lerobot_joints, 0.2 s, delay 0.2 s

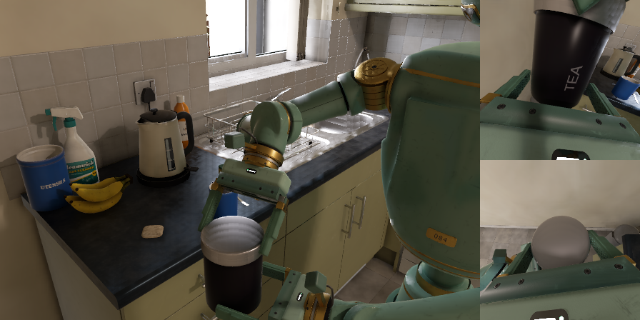R joints 62 44 -49 111 74 -93 -115, 579 -201 226, 68 18 -71, 26 -97 0, 103. L joints 68 -2 -96 46 -139 -31 -135, 575 -192 121, 34 -94 0, -94 -34 0, 110. Torso joints 405. Camera 917 150 592, -64 -64 -43, -70 71 0
{"right_j1.pos": 62.4, "right_j2.pos": 43.8, "right_j3.pos": -48.7, "right_j4.pos": 110.8, "right_j5.pos": 73.7, "right_j6.pos": -93.2, "right_j7.pos": -114.9, "right_grip.pos": 94, "left_j1.pos": 67.5, "left_j2.pos": -2.4, "left_j3.pos": -95.7, "left_j4.pos": 46.1, "left_j5.pos": -139.4, "left_j6.pos": -31.3, "left_j7.pos": -134.9, "left_grip.pos": 100, "t1.pos": 404.9}

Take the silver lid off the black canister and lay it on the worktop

{"right_j1.pos": 62.4, "right_j2.pos": 43.8, "right_j3.pos": -48.7, "right_j4.pos": 110.9, "right_j5.pos": 73.8, "right_j6.pos": -93.3, "right_j7.pos": -114.8, "right_grip.pos": 85, "left_j1.pos": 68.0, "left_j2.pos": -6.7, "left_j3.pos": -96.9, "left_j4.pos": 39.4, "left_j5.pos": -139.4, "left_j6.pos": -33.6, "left_j7.pos": -131.9, "left_grip.pos": 100, "t1.pos": 404.9}
